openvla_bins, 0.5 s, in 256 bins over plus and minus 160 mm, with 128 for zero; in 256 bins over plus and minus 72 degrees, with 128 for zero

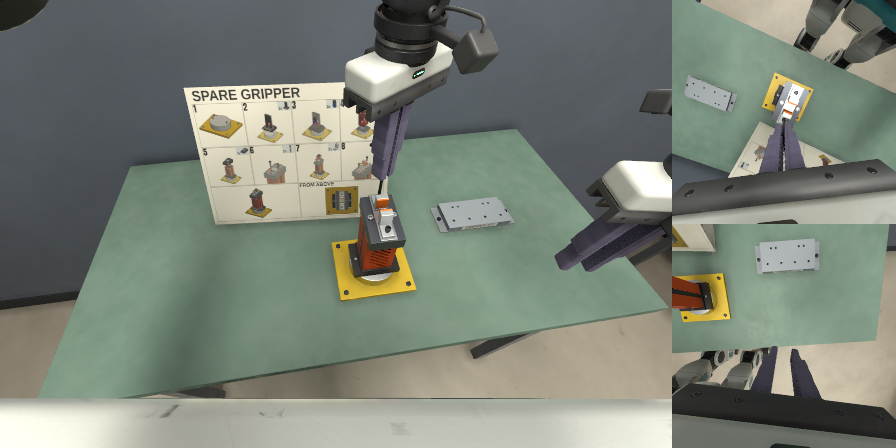R 349 52 401, 0 58 82, 100 5 -4, 24. L 72 -86 429, 0 59 81, -77 52 -37, 4. Base. Head 0 54. Camera 1359, 0 -58 -81

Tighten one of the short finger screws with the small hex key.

128 128 128 128 128 128 49 130 129 128 128 188 213 0 128 128 128 128 128
